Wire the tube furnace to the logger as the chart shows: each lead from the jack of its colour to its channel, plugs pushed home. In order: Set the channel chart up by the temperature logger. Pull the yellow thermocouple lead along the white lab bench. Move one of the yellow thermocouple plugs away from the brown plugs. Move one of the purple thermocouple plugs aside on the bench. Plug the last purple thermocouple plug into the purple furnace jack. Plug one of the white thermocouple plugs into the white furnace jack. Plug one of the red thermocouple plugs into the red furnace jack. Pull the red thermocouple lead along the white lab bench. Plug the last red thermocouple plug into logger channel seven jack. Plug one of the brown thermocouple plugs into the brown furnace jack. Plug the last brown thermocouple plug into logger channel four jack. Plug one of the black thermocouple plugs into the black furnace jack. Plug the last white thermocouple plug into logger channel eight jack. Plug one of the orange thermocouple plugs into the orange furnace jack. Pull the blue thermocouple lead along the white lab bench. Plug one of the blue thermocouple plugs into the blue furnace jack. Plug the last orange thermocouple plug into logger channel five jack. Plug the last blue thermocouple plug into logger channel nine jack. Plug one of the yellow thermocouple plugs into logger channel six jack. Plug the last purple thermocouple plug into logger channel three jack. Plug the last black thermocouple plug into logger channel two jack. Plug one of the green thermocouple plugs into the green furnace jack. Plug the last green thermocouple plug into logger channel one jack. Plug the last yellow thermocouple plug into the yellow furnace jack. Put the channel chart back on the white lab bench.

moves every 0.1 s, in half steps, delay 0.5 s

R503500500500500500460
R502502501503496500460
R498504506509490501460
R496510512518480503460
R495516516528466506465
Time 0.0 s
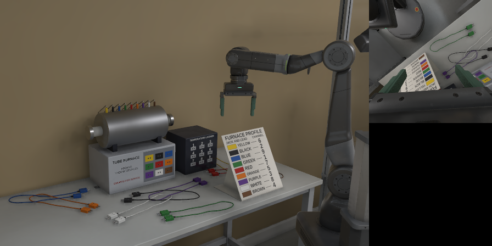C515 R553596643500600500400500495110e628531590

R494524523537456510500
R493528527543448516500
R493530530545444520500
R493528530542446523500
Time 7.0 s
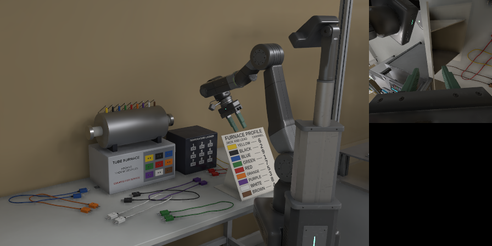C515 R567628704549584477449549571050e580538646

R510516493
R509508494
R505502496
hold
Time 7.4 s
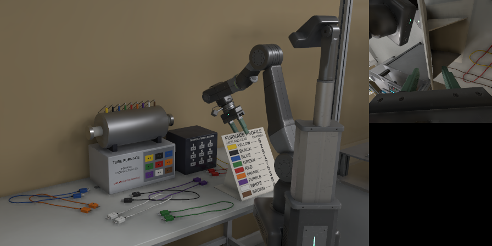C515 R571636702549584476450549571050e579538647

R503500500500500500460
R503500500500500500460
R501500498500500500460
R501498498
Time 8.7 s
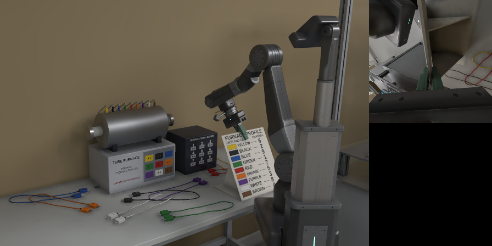C515 R573639701549584476450549571003e579538647

R503486500
R503472500
R502458501
R498440503500496500500
R495428506500490500500
R499418509500484500500
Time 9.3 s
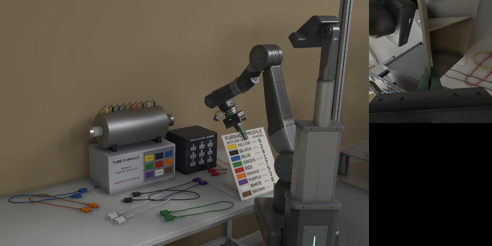C515 R573639701549584476450549571003e580538647

R499414514500480500500
R498410516500478500500
R496410519500476500500
R494412525500470500500
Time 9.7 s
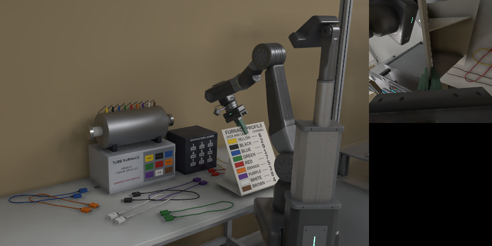C515 R572629702549584477448549570003e583536643

R492414529500466500500
R491420530500458500500
R489430529501450498500
R487444528501446498500
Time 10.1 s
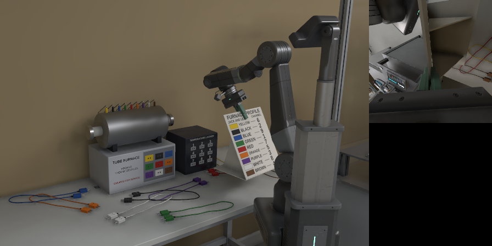C515 R571611705551584485438549562003e586534638

R485456524500446500500
R485468524500446500500
R485478524500446500500
R486484522500446500500
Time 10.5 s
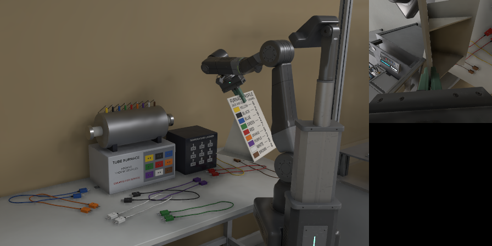C515 R569593712554584500423549542003e588533635

R488490521500446500500
R488492521500446500500
R485494521500446500500
R485496521500446500500
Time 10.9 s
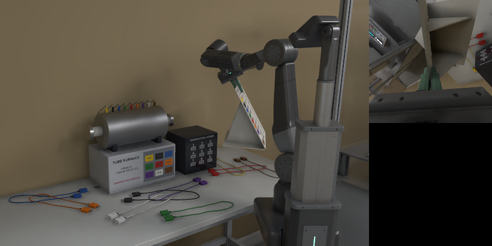C515 R565585718549584522413549508003e591532630

R486498519500446500500
R489496519500446500500
R487496518501446498500
R486498519501446498500
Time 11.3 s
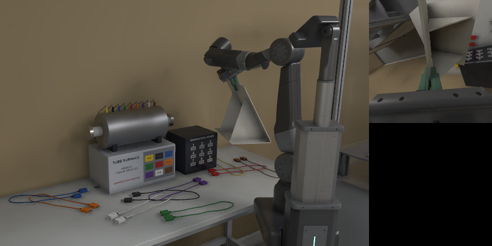C515 R562583722537584539417549473003e596531625

R486498519500446500500
R486496522500446500500
R485494524501446498500
R481498523501446498500
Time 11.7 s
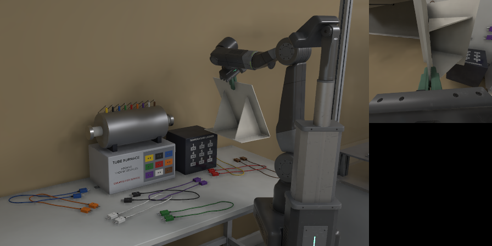C515 R559583727518584551434548442003e600530621

R478500524501446498500
R477500525501446498500
R472500529502446501500
R465500534502446501500
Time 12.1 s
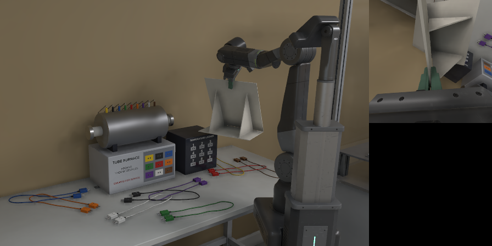C515 R555583732496584554462548421003e602530620

R460498538501446498500
R447498546501448498500
R435496552503452500500
R431494554503458500500
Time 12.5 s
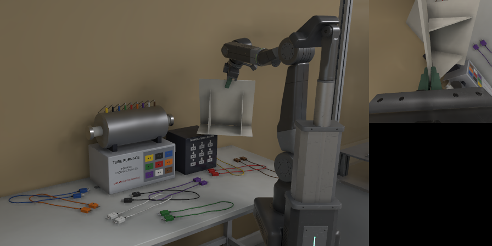C515 R550583737475584548497549413003e600530625

R434492551502464501500
R444496551502474501500
R456502547502484501500
R470512535
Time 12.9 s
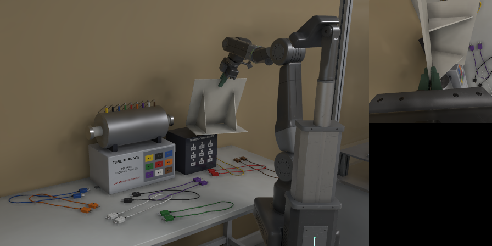C515 R540583746459584534530548418003e593534640

R481520523
R492524511
R500524503
R504518498
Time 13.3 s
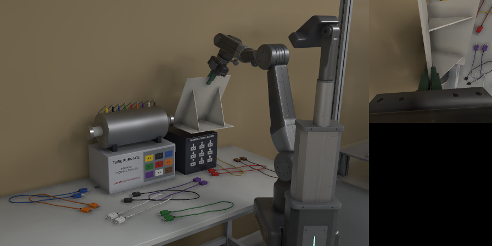C515 R527583758452585524549548428003e584541657

R505510496
R502504497
hold
hold
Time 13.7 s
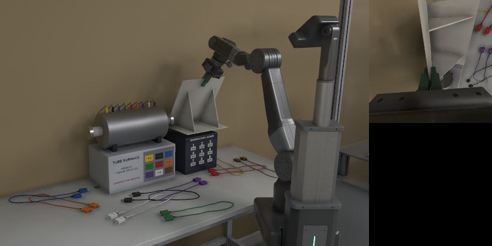C515 R522588763452584524550549429003e582543660

hold
hold
R502498497500500500537
hold
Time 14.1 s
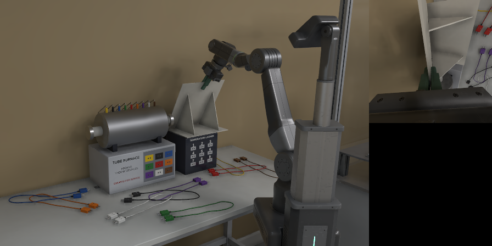C515 R523590762452584524550549428003e582543660

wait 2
R503498500
hold
R502496497
R506486492
R511474485
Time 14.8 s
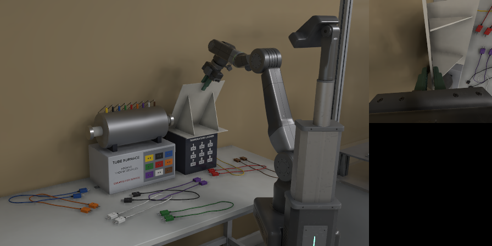C515 R523590762452584524550549428034e582543660

R518454478
R525438466
R538430451498500499500
R553442440495500496484
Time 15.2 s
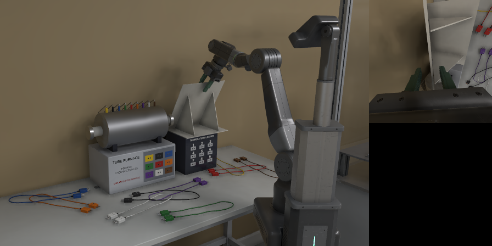C515 R523590762452584524550549428040e582543660

R572494441490500493500
R583550446484498488500
R583584456479500488500
R579592463481500486500
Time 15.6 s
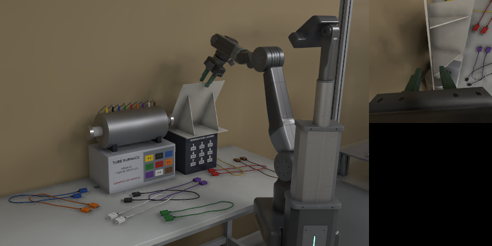C515 R527580757452584524550549428040e586539654

R577592469481500486500
R577588472481500486500
R579590473481500486500
R579592473483498486500
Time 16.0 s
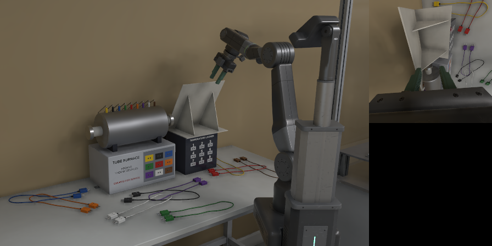C515 R542582745457589516553540425032e592535646

R573590474482498487500
R566582474484500488500
R552568479485500489500
R537550482488500489500
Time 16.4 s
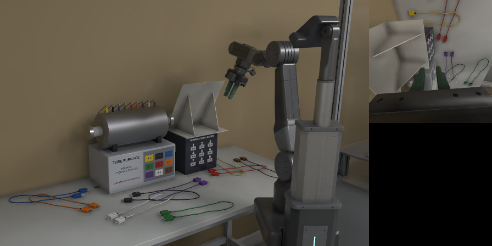C515 R558602739465594503556523420024e595535647

R523532489491500491500
R515518493494500495500
R508506496497500498500
hold
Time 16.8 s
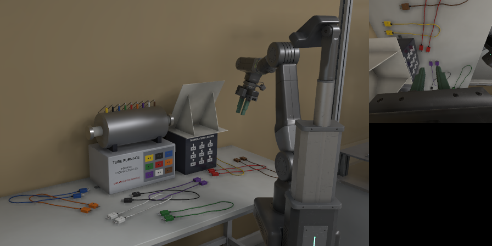C515 R573621734473596491557509419024e597537651

hold
hold
hold
hold
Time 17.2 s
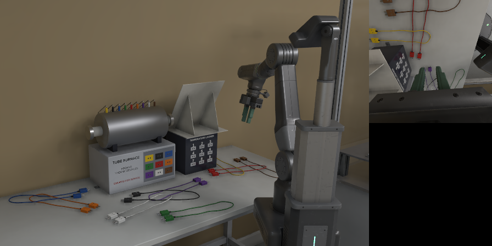C515 R577627732478596485558501418024e596538654

R500498497
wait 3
R501502498
R500512497e499514502
R500528497e500530500
R500540497e500542500
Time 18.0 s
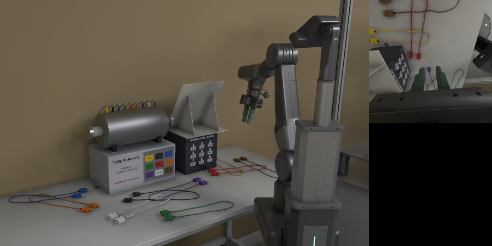C515 R577627732478597485558500418024e596538654

R501550498e500544503
R501550498e499544504
R501546498e499542502
R501542498e500542500
R502540497e500542500
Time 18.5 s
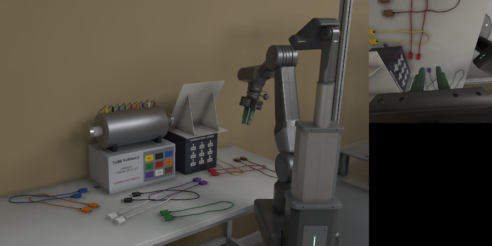C515 R577631732478597485558500418024e596543654

R501538498e500542500
R500538497e500542500
R500540497e500542500
R500540497e500542500
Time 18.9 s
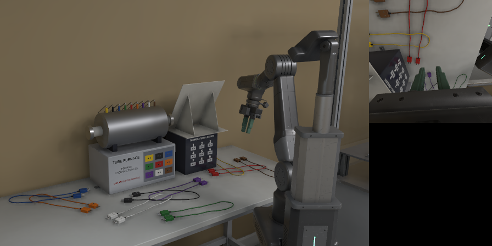C515 R577642732478597485558500418024e596552655

R501538498e500542500
R501530498e501540496
R501516498e501528496
hold
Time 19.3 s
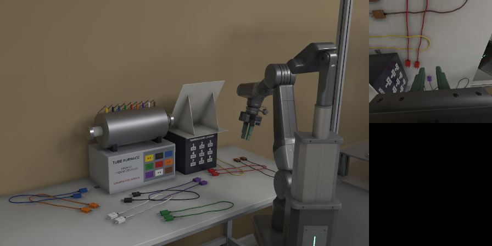C515 R577651732478597485558500418024e596561655

hold
R501498498
hold
hold
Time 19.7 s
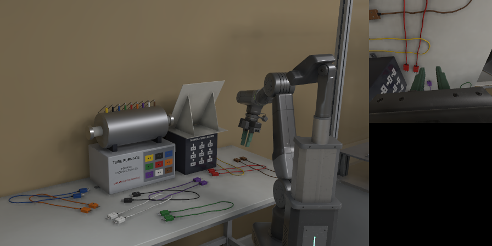C515 R577658732478597485558500418024e596569654

R500506497
R500514497
R500530497500498500500
R502550497500496500500
R501568498500494500500
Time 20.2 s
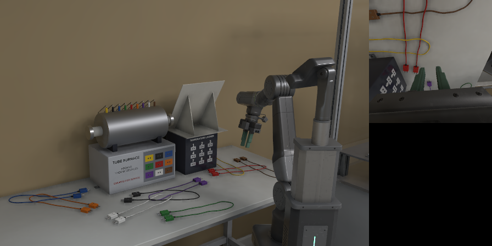C515 R577658732478597485558500418024e596569654

R498578499500494500500
R496582499500494500500
R497580498501494498500
R498572496501496498500
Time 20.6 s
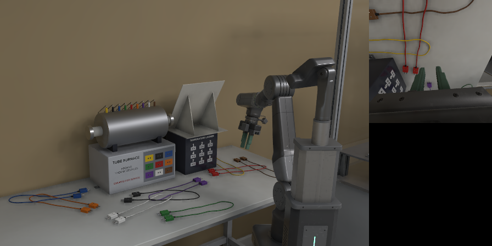C515 R577663732479597485559500419024e596570657

R499560494500496500500
R500548497
R500538497
R497526498
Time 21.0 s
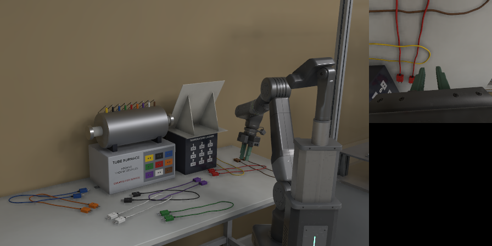C515 R576680732479596484562500422024e593574664

R498516496
R500508497
hold
hold
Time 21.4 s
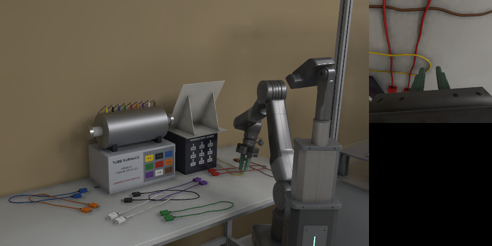C515 R576692732480596483564500423024e591578670

R501498498500500500476
hold
hold
hold
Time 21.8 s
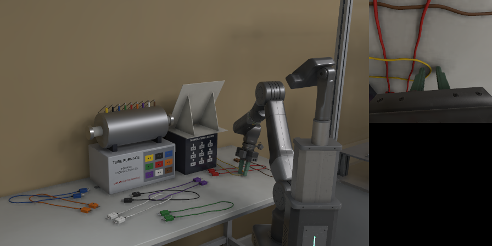C515 R576696732480597483564500423024e591578671

hold
hold
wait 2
R508498496
R515498493
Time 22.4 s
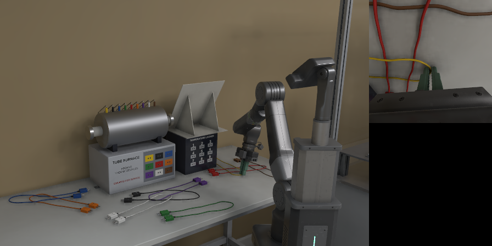C515 R576696732480597483564500423003e591578671

R525496489
R534494483
R548494475
R552496469
R551494463
R548496461
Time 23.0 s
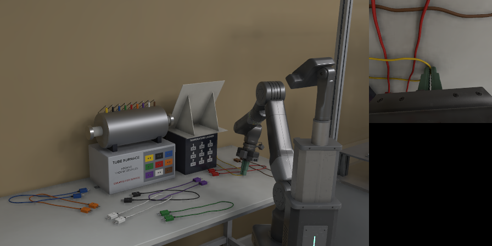C515 R578695731480596483564500423003e592578670

R549496456
R550496455
R549496449
R544500446
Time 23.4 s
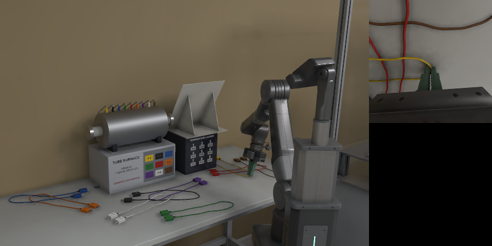C515 R587695726480596483564500423003e597575666

R539502449
R537502455
R531500463
R525502472
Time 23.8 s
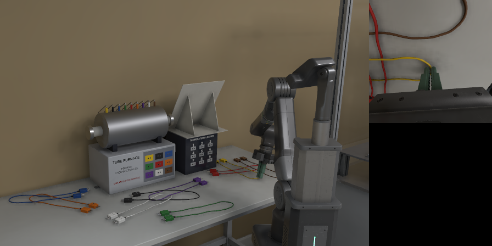C515 R598694717480596483564500423003e602571660

R514502481
R508502489
R505500494
R502500497
